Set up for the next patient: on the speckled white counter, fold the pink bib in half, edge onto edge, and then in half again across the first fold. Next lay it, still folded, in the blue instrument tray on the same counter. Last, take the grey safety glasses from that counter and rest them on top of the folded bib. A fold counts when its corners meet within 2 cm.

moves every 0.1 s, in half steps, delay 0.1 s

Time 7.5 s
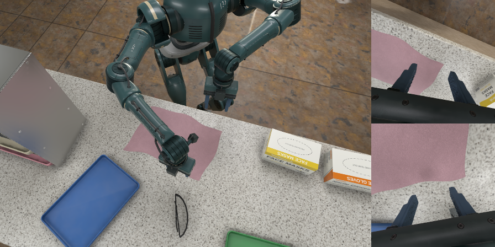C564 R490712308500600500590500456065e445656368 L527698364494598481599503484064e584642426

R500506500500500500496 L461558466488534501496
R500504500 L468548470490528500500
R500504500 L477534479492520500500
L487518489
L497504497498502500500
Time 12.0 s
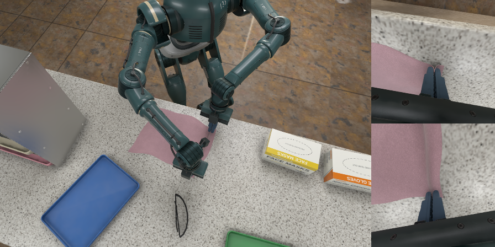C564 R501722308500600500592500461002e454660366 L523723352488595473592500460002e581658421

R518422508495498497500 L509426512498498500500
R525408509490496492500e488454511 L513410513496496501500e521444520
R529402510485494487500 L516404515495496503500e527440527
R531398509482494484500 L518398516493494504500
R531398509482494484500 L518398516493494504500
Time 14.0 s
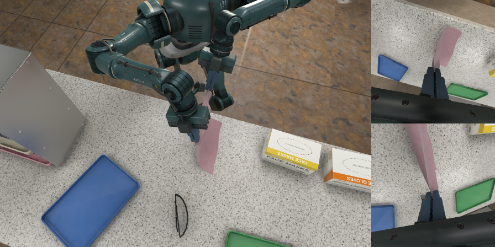C564 R504672321521595476594474477002e435641376 L516674368478587457595509471002e590629435

R440568516511500514500e465522508 L443568518501502506500
R442570516511500514500e467518510 L443568518501502506500
R446564515511500514500e473520506 L446564517502502508500
R456550512511500510500 L458550514
R469534507508502506500 L472534511501502504500
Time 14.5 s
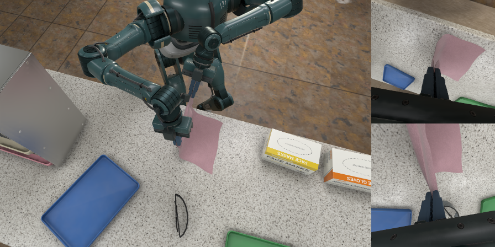C564 R491687325510598485596486475002e426646378 L503689372474587458594514470002e583635429

R484518504 L485518506
R496506501501500504500
R500502500
hold
hold
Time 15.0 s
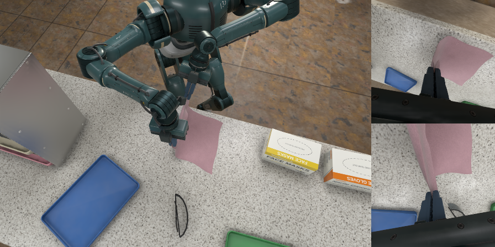C564 R487692326506599488596491474002e424648378 L499694373472587459594516469002e581636428

hold
R509506494502500500500 L509506496503498497500
R520514487504500501500 L520514489506498492500
R534524478507500504500 L535524482509498486500
R543532472510500508500 L545530475512498481500
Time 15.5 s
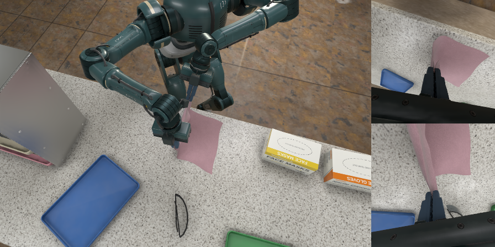C564 R489694324506599491596492474002e427648377 L501696371476589461595513470002e581637427

R547538471512500507500 L549536472516498480500
R545542471512500506500 L549540474516498480500
R541542474507500504500 L544540477509498486500
R536542477 L539542481506498490500
R532546480 L533544482
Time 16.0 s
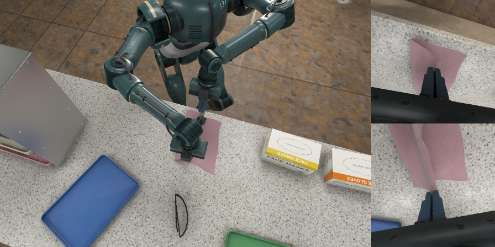C564 R501705317500600501596500473002e445651369 L514706365491595471596501473002e579642425

R526546481e533514492 L527546485
R521540485500500500500 L522538489
R514528491 L517528492
R505514495 L509516496
hold
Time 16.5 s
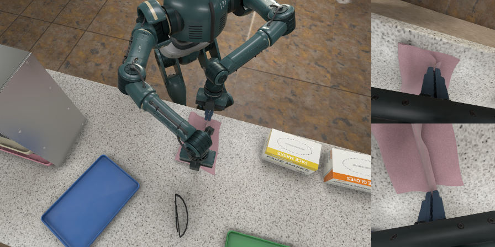C564 R507715313500600501596500473002e454655367 L520716361492596472596500473002e581648423

hold
hold
R509508496500496500500 L500506500500498498500e494494501
R519516492500494500500 L501512498500494498500
R522522491498492499500 L501518496500492498500
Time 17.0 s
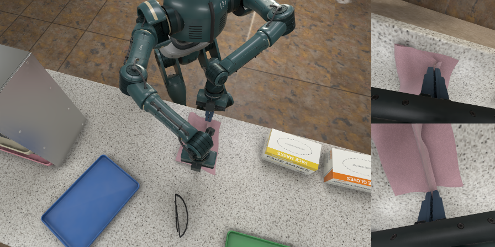C564 R509716313501600501597500475002e456656367 L520717361493596471597500474002e581648423

R521524493498492499500 L499524496500492498500
R509526496 L494526499
R498524500 L490524502500498500500
R494524501 L491530504
R494522499500500500510 L492526500500500500510
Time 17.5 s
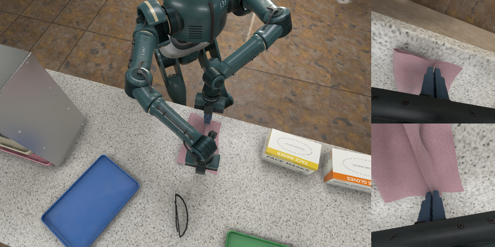C564 R511722312501600500598499479002e459660366 L519721361495595471598499479002e578650422

R500510498500500500508 L500514502502500500508
R505508497500500500513 L506512501502500500515
R511510495 L514512497
R511510495500500500515 L514512499502500500520
R512510497 L516512496
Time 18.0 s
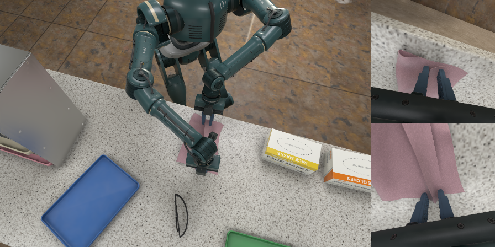C564 R513723312502600500598498479024e460661366 L519723360495595470598499479023e578651422

R509510496500500502511 L516512496502500500513
R511510495 L516512496
R512510497500500500511 L512512497502500500512
R512510497 L514512497
R510510498500500500512 L512512497502500500511
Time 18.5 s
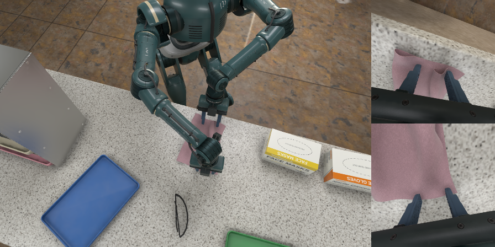C564 R515723311502600500598498479049e464662366 L523723360495595470598499479049e581651422

R512510497 L514512497
R509508496 L510510498
R505498495 L506500499
R499486494 L502488500
R490462492 L494464499
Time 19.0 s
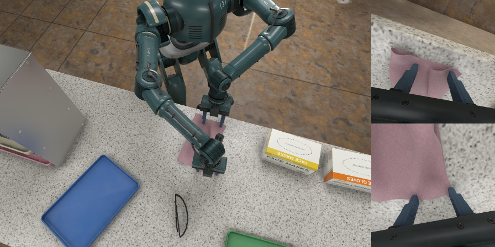C564 R517723310501600500598499479061e467662366 L525723359494596472598499479060e583651423

R486444491e499470502 L486444501
R488450493 L488450503
R490468494 L492468502
R495486497 L496486501
hold
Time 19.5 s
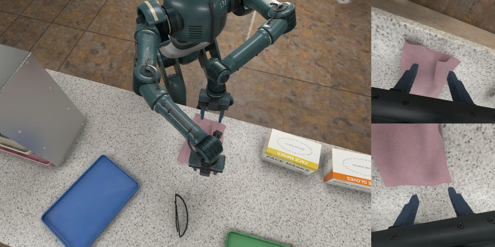C564 R514712308502600500598498479061e466657366 L522713360495596471598499479060e581646424

hold
R500500500
L502502500500500500495
L507508494
L512518489500500500490
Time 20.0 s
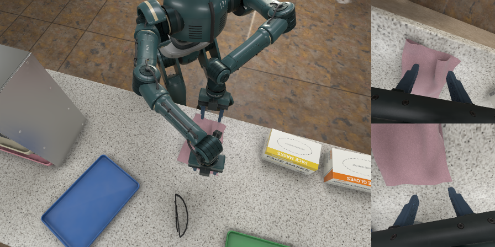C564 R514712308502600500598498479061e466657366 L522713360495596471598499479056e581646424

L519526485500500502500
L521530483
L517530486
L510526491
L505524497
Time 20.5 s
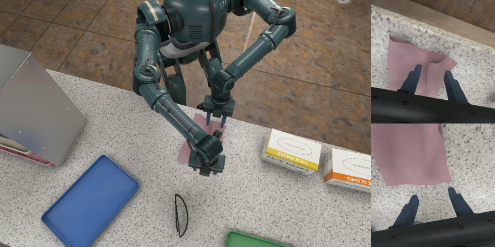C564 R514712308502600500598498479061e466657366 L527720356494596472598500479046e583651423

L502522500498500500497
L500522500
L500518500500500500508
L499514502
L496514501502500500515
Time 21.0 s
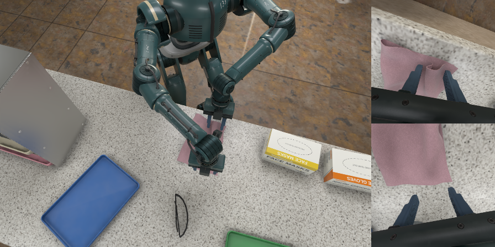C564 R514712308502600500598498479061e466657366 L527724356494595470598500479047e583653422

L492514502
L491514504502500500508
L491514504
L493514504502500500507
L491514504
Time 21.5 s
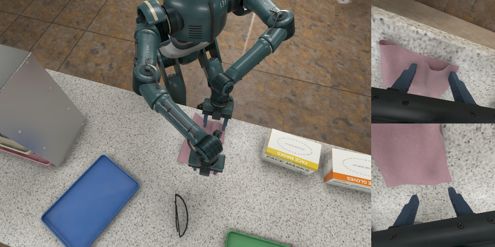C564 R514712308502600500598498479061e466657366 L526724356494595471598500479069e583653422

L493514504502500500508
L491514504
L495514503501500498508
L493514504
L493514504
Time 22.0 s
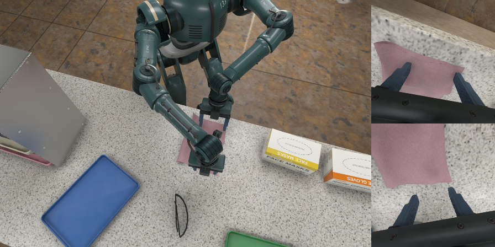C564 R514712308502600500598498479061e466657366 L525724356494595471598500479086e581653422

L495512503
L497506503
L497498503
L496484501
R500500500 L498460500
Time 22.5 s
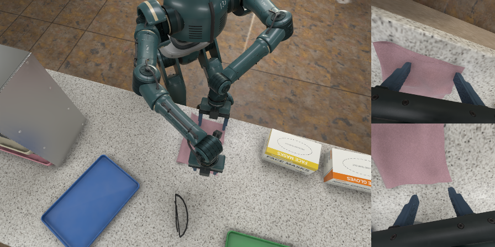C564 R514712308502600500598498479061e466657366 L524723357494596471598500479087e581653422

L500444500
L502452500e500472508
L500468500e499480506
L500484500e501490504
Le500496502
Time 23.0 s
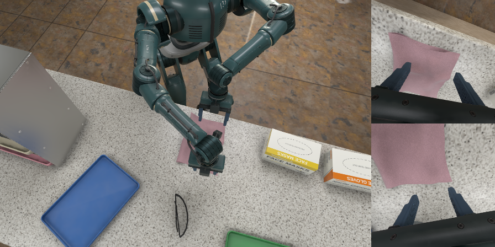C564 R514712308502600500598498479061e466657366 L524712357494596471598500479087e581647423

hold
hold
R494498501498484500500 L502498500499486506497
R488494503494466501497 L506494501501470514494
R477490507491444504500 L511490504504448524500
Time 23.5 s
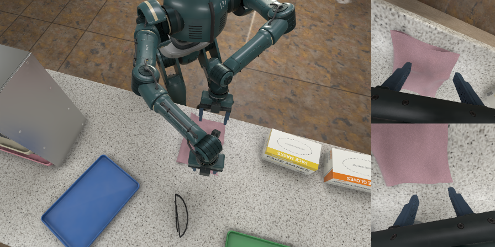C564 R514712308501600499599499484061e465657366 L524712357494595471599501483085e581647424

R470490513489424507500 L512488506505428532496
R466488520488410509500e434482509 L514488505509414537500
R463488527488402511495e429480515 L515490503510408541495
R463488533487398515500e430484516 L516490500512404542500
R466490537488398517500e434490517 L514490497516406541495
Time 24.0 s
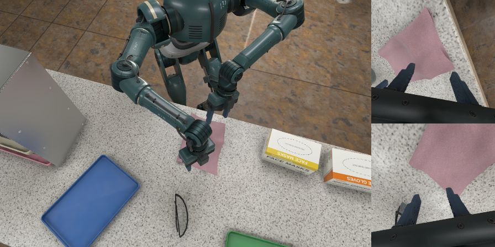C564 R505709313499599487579509560053e450653368 L528709358485594469577531555072e588645427

R466492539489398521500e437494519 L513492495518406543500
R467494543489400523495e441496520 L511494493519406545496
R472494546490400527500e447496521 L511496493521406544500
R472494548490402529500e452498522 L508496492523408544495
R474496547491402533500e458498520 L508496490525410544500e508492508
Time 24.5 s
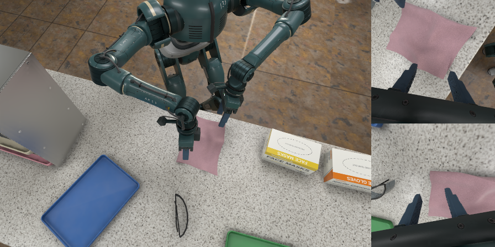C564 R497707323497596474504526596048e433651373 L531707356476591467501534594063e593643429

R478498548490402535495e461500519 L507498488527408545496e506492507
R483498549491404539500e467500518 L504498489529410547500e505494505
R485500549493406541500e473498517 L501500487529412547495
R491500547494406543500e480498513 L501502487533412546500
R494502546492408545495e488496509 L497504488536414547495
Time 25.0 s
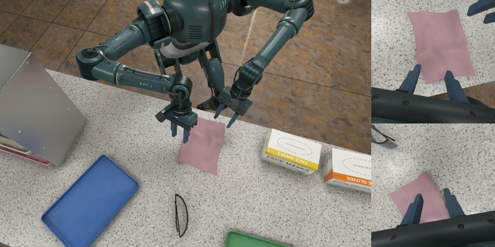C564 R491706336494592461420520557043e422651379 L532707353466587465423495563049e595641431

R500504543493410549500e497490505 L495506487538414547500
R503504540494410553500 L493506487538414547496
R508506535494410555500 L491506490537422545500
R514506532495412557496 L489506490535432543495
R521508528495414559500e534476488 L487508489529448534500
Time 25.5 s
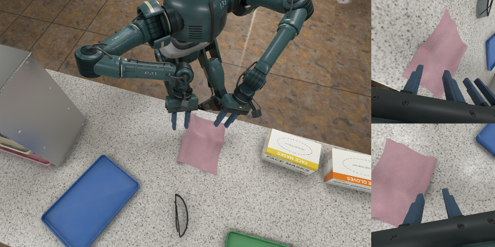C564 R492707349492584447409472470034e422649379 L531708350455582463419446478036e594641431

R528508522496418561500e548468485 L483510490519466526496
R532508515497424558500e556472483 L482510494508486519500
R533508511496432554497e556474485 L484508493501498512500
R526506506497448542500e547478491 L486506495497500507500
R519504502499466529500 L487504499497502505500
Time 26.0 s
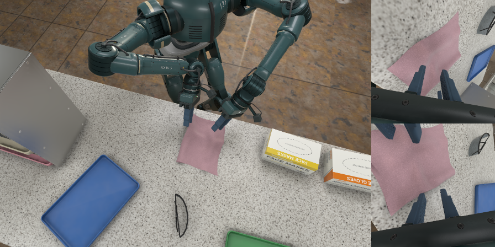C564 R499709353490577437468438429031e435642376 L527710348448577463438436455031e594645429

R510502500499484515500
hold
hold
hold
R501510504 L500510500
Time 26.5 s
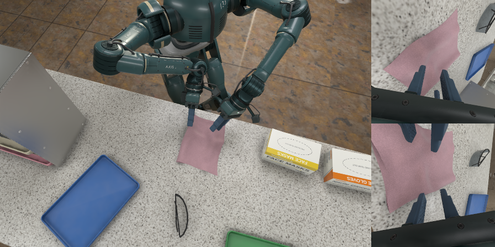C564 R502710353489575435488434426031e440640375 L525711348446575462439434457031e594647428

R502520508 L500520500
R502530510 L500530502
R502532508 L500532502
R501530506 L498532500
R500526502 L500528500
